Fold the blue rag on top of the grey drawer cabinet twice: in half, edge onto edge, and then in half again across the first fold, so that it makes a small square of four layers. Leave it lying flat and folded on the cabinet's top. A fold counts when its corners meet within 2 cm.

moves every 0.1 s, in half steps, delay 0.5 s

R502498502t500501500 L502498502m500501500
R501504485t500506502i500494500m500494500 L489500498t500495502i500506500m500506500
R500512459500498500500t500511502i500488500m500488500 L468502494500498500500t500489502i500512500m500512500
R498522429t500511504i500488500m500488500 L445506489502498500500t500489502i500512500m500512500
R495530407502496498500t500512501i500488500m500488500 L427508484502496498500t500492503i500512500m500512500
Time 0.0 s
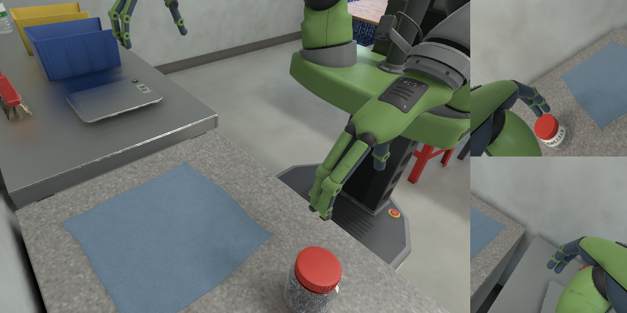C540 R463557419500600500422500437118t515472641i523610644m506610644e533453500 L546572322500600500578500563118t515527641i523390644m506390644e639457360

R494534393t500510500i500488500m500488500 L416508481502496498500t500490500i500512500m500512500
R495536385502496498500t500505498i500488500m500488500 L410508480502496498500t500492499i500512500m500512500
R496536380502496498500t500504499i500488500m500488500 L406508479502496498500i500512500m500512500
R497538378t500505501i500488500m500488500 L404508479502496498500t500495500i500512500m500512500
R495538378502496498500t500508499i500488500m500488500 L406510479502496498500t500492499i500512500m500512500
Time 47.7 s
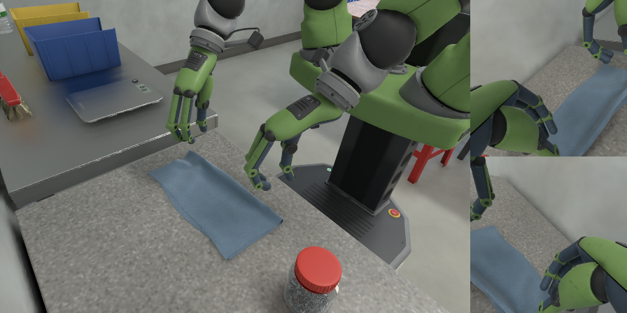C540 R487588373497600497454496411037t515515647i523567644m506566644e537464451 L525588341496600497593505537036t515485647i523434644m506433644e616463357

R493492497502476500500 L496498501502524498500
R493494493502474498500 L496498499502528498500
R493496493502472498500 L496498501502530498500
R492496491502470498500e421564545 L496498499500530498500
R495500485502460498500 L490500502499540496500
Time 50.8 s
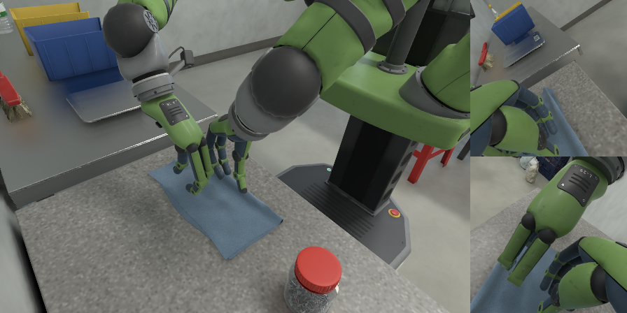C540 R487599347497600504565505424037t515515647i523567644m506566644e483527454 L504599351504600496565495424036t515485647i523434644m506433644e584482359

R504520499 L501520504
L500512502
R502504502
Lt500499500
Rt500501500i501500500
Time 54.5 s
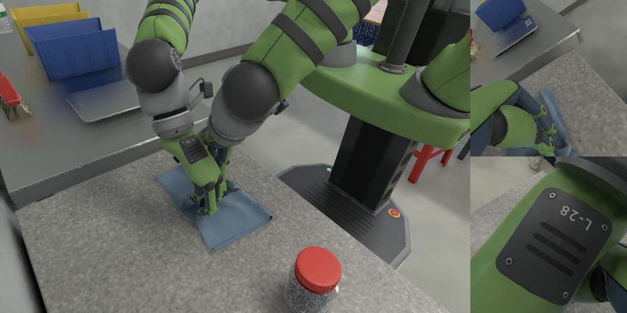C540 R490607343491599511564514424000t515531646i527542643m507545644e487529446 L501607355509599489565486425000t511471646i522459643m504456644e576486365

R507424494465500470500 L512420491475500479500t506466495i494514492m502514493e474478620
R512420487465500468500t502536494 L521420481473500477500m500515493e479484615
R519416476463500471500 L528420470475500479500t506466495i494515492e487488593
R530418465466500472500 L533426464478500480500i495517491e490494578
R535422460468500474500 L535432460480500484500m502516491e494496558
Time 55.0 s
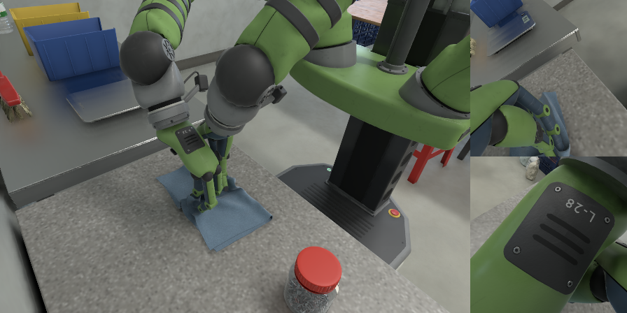C540 R491601342500600500565500424000t515531646i527542643m508546645e484530452 L502601354516597481563475426000t511469646i524460642m505455645e574482376

R535432462473500477500 L533442464483500485500i495515491e494500548
R530440467478500480500 L530450469485500487500i494513492e490506543
R527450472480500484500 L525458474487500488500t508466495i494514492e491508535
R518466480485500489500 L519470482
hold
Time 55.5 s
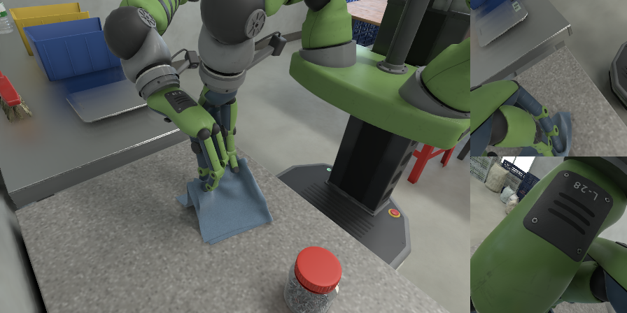C540 R497584336520595476562469428000t515531646i527542643m508546645e480536459 L508584347529589466558455432000t508468646i523462642m503454646e571479395

L505494497498500498500
R502498500
hold
hold
hold
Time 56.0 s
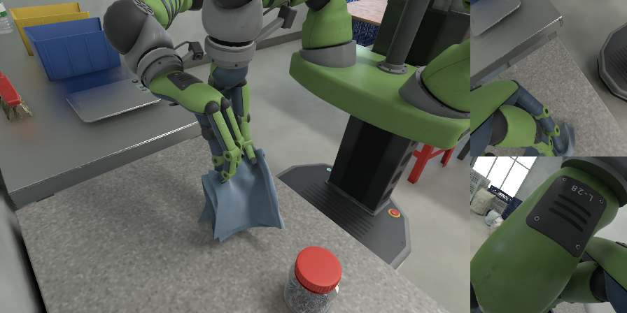C540 R502575330530588464558453433000t515532646i527543643m508546645e480540458 L512576342535584459554446436000t509468646i523461643m506453646e571479402

hold
hold
hold
hold
hold
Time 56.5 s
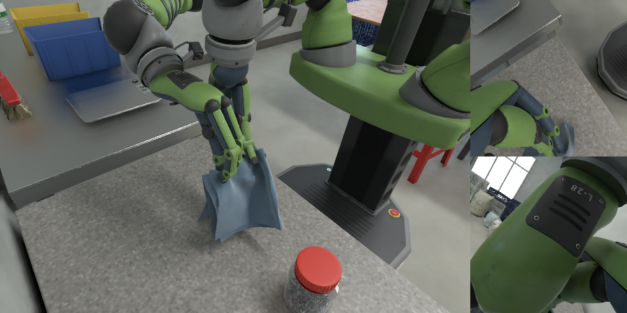C540 R502575329530588464557453433000t515532646i527543643m508546645e480540458 L512576342536584458554445436000t509467646i523461643m506453646e570479402

hold
hold
hold
hold
hold
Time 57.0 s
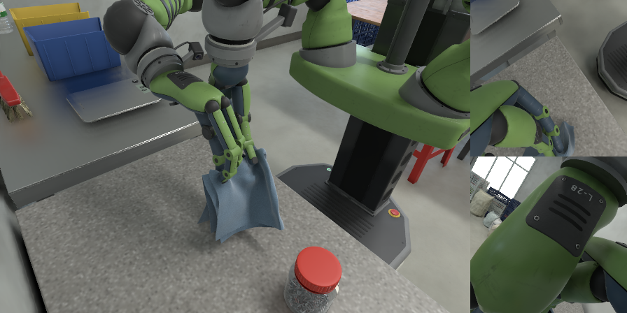C540 R502575329530588464557453433000t515532646i527543643m508546645e480540458 L512576342536584458554445436000t509467646i523461643m506453646e570479402

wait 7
R494508511 L494510509
R486520523 L484520520
R475530536 L470530535
R467532546 L462532545500498502500
R460530553 L458530552
R456526556 L454528556
R453522559 L453524559
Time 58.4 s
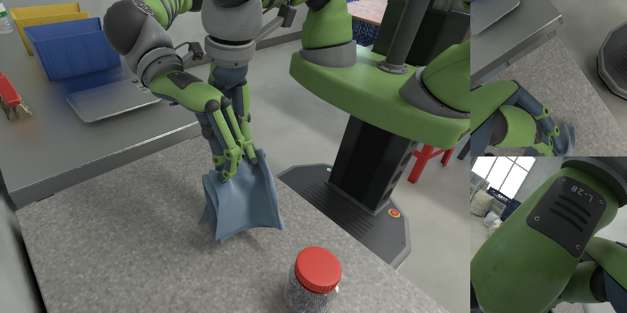C540 R500577332530588464557453433000t515532646i527542643m508546645e479541460 L511578343536584459554445436000t509467646i523461643m506453646e570480403

R451518559502498500500 L453520561
R451518561 L453518561
R453518559502500502500 L453520561
R454526556505500503500e492514538 L454526556505500503500e482528514
R458532554507500507500e494512532 L456532554507500507500e482530502
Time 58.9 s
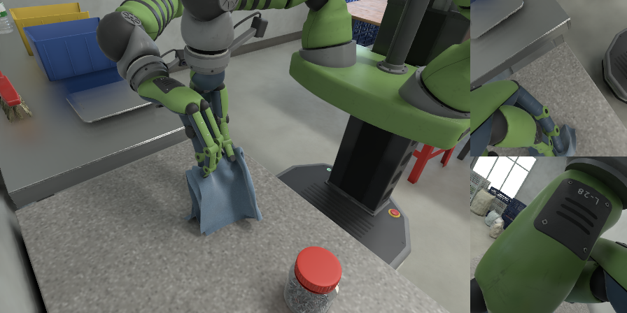C540 R491583342530588464557453433000t515532646i527542643m508546645e476545469 L501585354536584459555446436000t509467646i523461643m506453646e565486407

R461540549509500506500 L459536549510500508500
R461542547510500508500 L461542549510500508500
R465542546510500508500 L463540547508500509500
R466540544508500509500 L466540544508500509500
R473538536507500507500 L473538536507500507500
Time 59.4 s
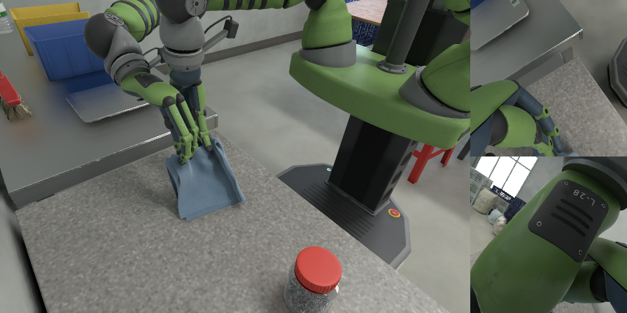C540 R481589355529590466559456432000t515532646i527542643m508546645e473547478 L491590367534586461556448435000t509467646i523461643m506453646e560492412

R476534532507500505500 L476534532507500507500
R481530524 L483530524
R484524522505500503500 L486524521503500505500
R492514512 L491514514503500504500
L497506507
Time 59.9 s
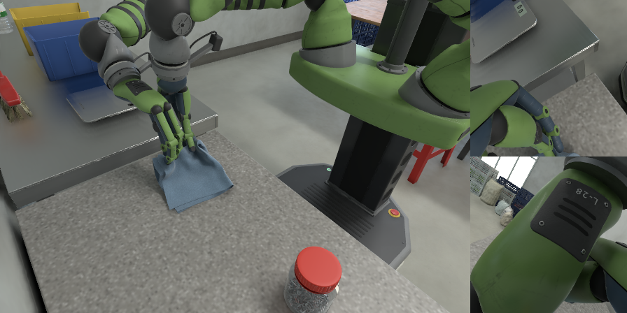C540 R473598364524593472560463429000t515532646i527542643m508546645e472548484 L483599376530589466558455432000t509467646i523461643m506453646e557499412

hold
R502498500
hold
hold
hold
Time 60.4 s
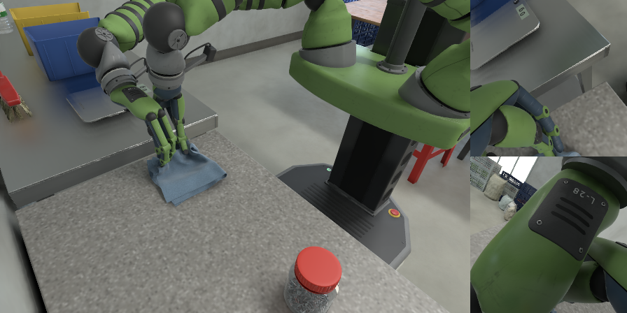C540 R470602367523594474561466429000t515532646i527542643m508546645e472549486 L480603379528591468559458431000t509467646i523461643m506453647e555502412

hold
R504498499 L504498499
R504498497
hold
hold
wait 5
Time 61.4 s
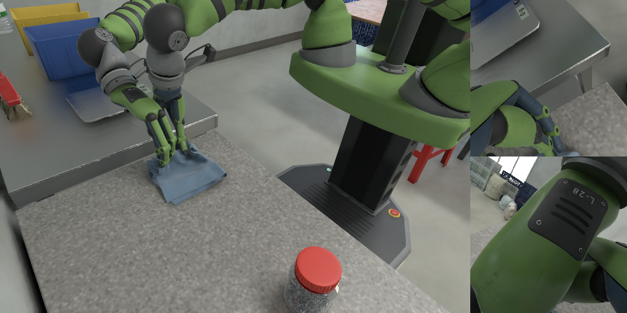C540 R470602367523594474561466429000t515532646i527542643m508546645e472549485 L480603379528591468559458431000t509467646i523461643m506453647e555502412

R502498502t502529496i492489493m497491494 L500498502t507474497i496509494m499512493
R499496504t500503501i496509499m499509498 L499498504t506498501i501488500m500492497
R497496507t500478500i498528501m499523500 L497498505t506523500i501469502m500476498
R497496507t501468498i499526500m500526499 L497496507t506532499i501469502m500471499
R497496507t500470497i499527500m499520499 L497496507t502530497i499476500m500478499
R497496507t500486498i499514499m499513499 L497496507t500514498i499486499m500489499
R495496507t500495499i499507500 L497496507t500504499
R495496507t500499500i500501500 L495494507
R496486509 L495480507
R496474509 L494462509t500501500
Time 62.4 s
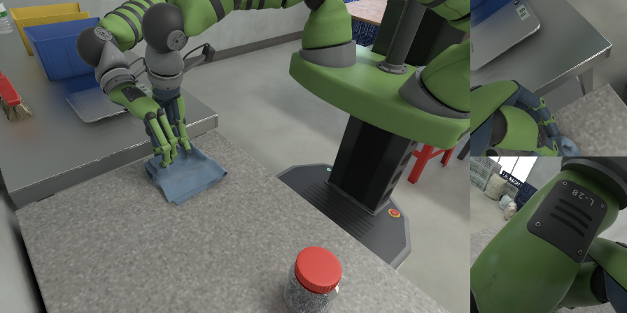C540 R469602368523594474561466429046t515509646i524570644m507571644e472549486 L479603380528591468559458431047t515491646i524430645m506426645e555503412

R493456514500500502500 L494440509503500504500
R491444516503500504500 L496426509507502507500
R489438517507500507500 L504424499517500513500
R489440515513500512500 L514430487525500521500
R490446512518498517500e505440487 L522440477530500526500e545424429
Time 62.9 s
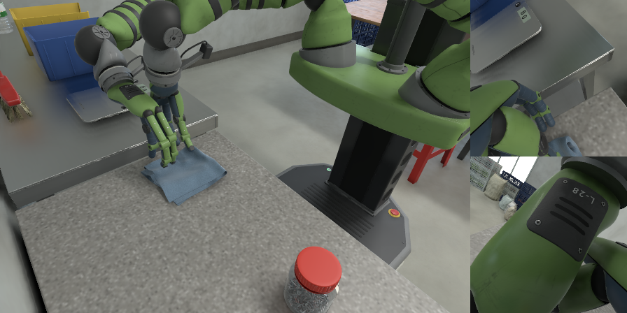C540 R468601369523594474561466429062t515502645i523580643m506580644e472548487 L478602382528591468559458431062t515497645i523420643m506420644e555503413

R490452512522500518500 L526444470532500528500
R492452512524500519500 L530446467534500528500
R491450514525500521500 L537444460532500528500
R490450519523500522500 L549448443525500521500
R484450524520500518500 L565452427515500513500
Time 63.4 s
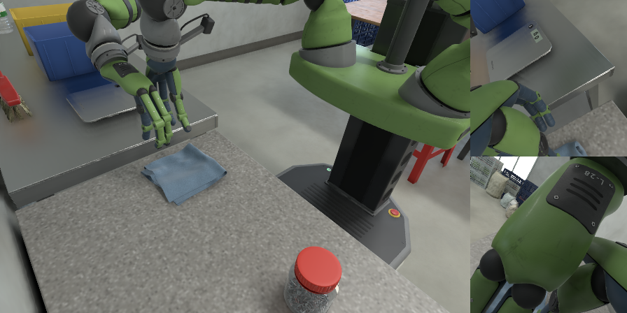C540 R465590373518596478562472427062t515502645i523580643m506580644e472537488 L477588382520595477562470428063t515498645i523420643m506420644e562491408

R476452532515500513500 L574460415
R468454541 L579462410
R463454547 L579464410
R461456549 L574466415
R463458547 L568468423
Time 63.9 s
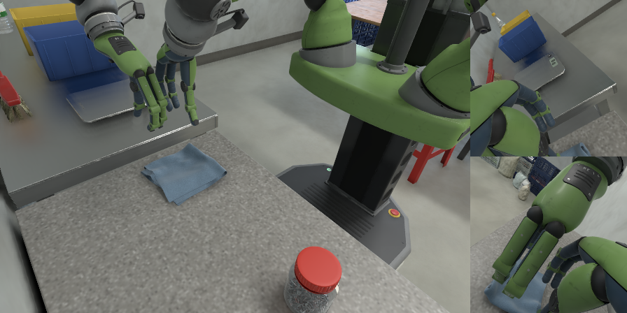C540 R462580377504600495565493424062t515502645i523580643m506580644e475523485 L483577375501600498565498424063t515498645i523420643m506420644e573477391

R466464544 L561472430
R473468536 L555474440
R477474529 L547480449
R486482519 L532486467
hold
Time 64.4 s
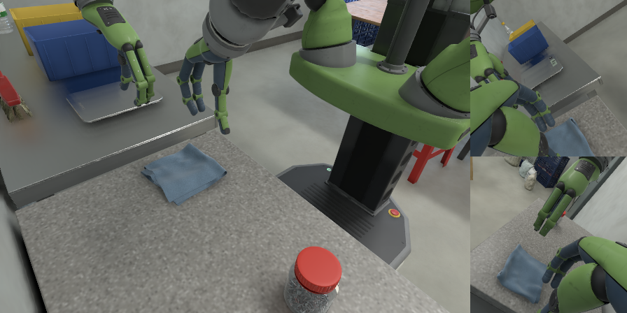C540 R453570387500600499565500424062t515502645i523580643m506580644e476517489 L500569355499600500565500424063t515498645i523420643m506420644e583471382

hold
hold
hold
hold
hold
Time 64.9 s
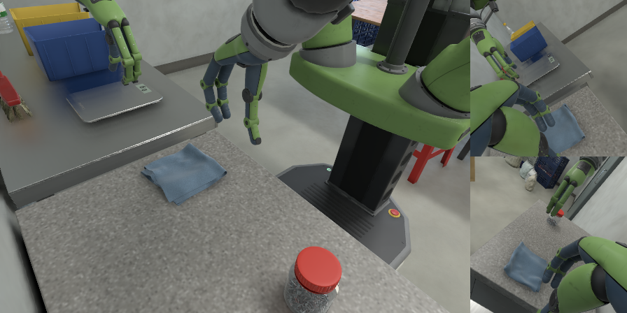C540 R449566392500600499565500424062t515502645i523580643m506580644e476515491 L508566346500600500565500424063t515498645i523420643m506420644e588468378

L492504479505500505500
L479512455510498508500
L465522428517496513500
L458528415520494516500
L454532405522492520500
L453536400523492522500
L457546401523492524500
